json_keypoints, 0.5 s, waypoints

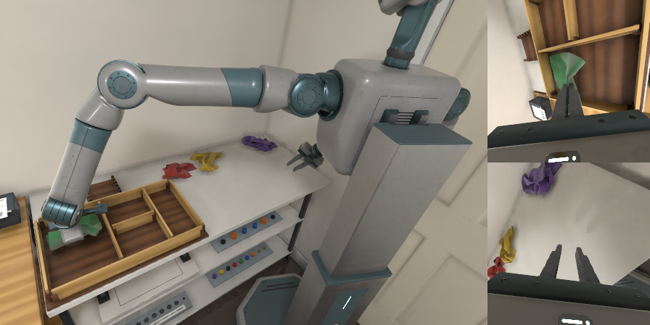R 494 -28 79, 47 33 -82, -43 -72 -54, 34. L 108 895 135, 52 24 -82, -75 -34 -57, 3. Base. Camera -566 563 855, 79 -24 -56, -21 -97 12
{"right": {"points": [437.3, -67.7, 177.4, 505.7, -8.7, 93.8, 482.2, -47.9, 64.5]}, "left": {"points": [46.2, 866.5, 233.7, 99.6, 890.9, 128.4, 117.1, 898.8, 141.7]}, "base": [0.0, 0.0, 0.000]}

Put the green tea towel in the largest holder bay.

{"right": {"points": [437.3, -67.7, 177.3, 505.6, -8.7, 93.8, 482.1, -47.9, 64.5]}, "left": {"points": [21.5, 857.2, 177.8, 50.1, 871.0, 61.7, 67.3, 878.7, 68.6]}, "base": [-0.1, -0.2, 0.000]}
